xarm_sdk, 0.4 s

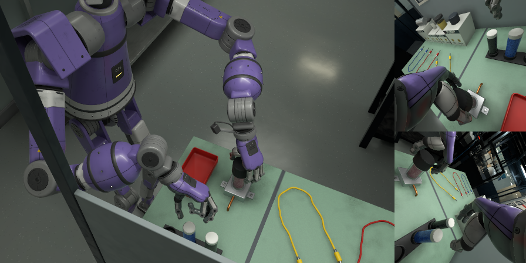R 498 -222 207, 21 -34 -92, 86 52 0, 52, tips 15 13 124, 24 81 125, 6 81 125, -10 40 66. L 505 19 145, -25 10 -96, -90 35 26, 69, tips 15 -5 124, 21 -89 125, 4 -89 125, -13 -90 122. Base. Camera 771 -612 1137, -36 53 -77, 82 58 1
right.set_servo_cartesian([498.1, -222.1, 207.3, 179.8, 23.6, 121.2])
right.set_gripper_position(465)
right.move_thumb(15.1, 13.2, 124.4)
right.move_index(23.8, 80.8, 125.3)
right.move_middle(6.3, 80.6, 125.4)
right.move_ring(-10.0, 40.3, 66.0)
left.set_servo_cartesian([505.0, 19.1, 144.8, 164.6, 0.2, -111.5])
left.set_gripper_position(612)
left.move_thumb(14.8, -4.8, 124.2)
left.move_index(21.0, -88.8, 125.2)
left.move_middle(4.1, -89.0, 125.1)
left.move_ring(-12.9, -89.6, 121.6)
base.move(0.0, 0.0, 0.0)

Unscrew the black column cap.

right.set_servo_cartesian([498.4, -222.3, 207.2, 179.8, 23.7, 121.2])
right.set_gripper_position(467)
right.move_thumb(15.2, 13.0, 124.4)
right.move_index(23.8, 81.0, 125.3)
right.move_middle(7.0, 80.8, 125.4)
right.move_ring(-10.0, 40.4, 66.6)
left.set_servo_cartesian([502.1, 22.9, 145.9, 165.1, -0.1, -166.0])
left.move_thumb(14.8, -4.9, 124.2)
left.move_index(21.0, -88.9, 125.2)
left.move_middle(4.4, -89.0, 125.1)
left.move_ring(-12.1, -90.1, 121.5)
